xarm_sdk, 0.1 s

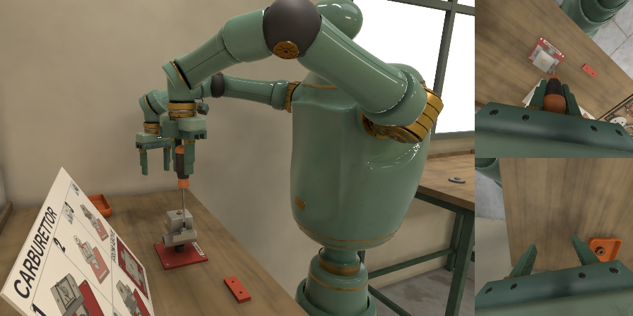R 536 -260 158, 0 0 -100, 86 51 0, 70. L 479 45 242, 0 0 -100, -56 83 0, 29. Base. Camera 554 780 444, -26 -94 -23, -96 26 3
right.set_servo_cartesian([535.8, -259.8, 157.9, 179.9, -0.1, 120.3])
right.set_gripper_position(539)
left.set_servo_cartesian([479.1, 44.9, 241.9, 179.7, -0.1, -145.9])
left.set_gripper_position(223)
base.move(0.0, 0.0, 0.0)

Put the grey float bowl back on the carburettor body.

right.set_servo_cartesian([536.1, -259.7, 157.9, 179.9, -0.1, 120.3])
left.set_servo_cartesian([478.8, 45.1, 234.4, 179.8, -0.1, -141.3])
left.set_gripper_position(0)
